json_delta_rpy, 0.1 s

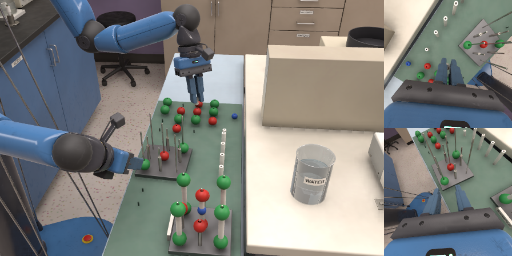R 460 -164 110, 22 72 -66, 96 -29 0, 37. L 583 93 154, 16 -24 -96, -84 -53 -1, 11. Base. Camera 752 -860 714, -16 81 -57, 98 18 -2

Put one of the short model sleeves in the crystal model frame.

{"right": {"position": {"x": -11.4, "y": -1.1, "z": -1.7}, "rotation": {"roll": -2.6, "pitch": 1.3, "yaw": -4.6}}, "left": {"position": {"x": -10.9, "y": -20.8, "z": 6.5}, "rotation": {"roll": 0.0, "pitch": -0.1, "yaw": -2.1}, "grip": 0.07}}
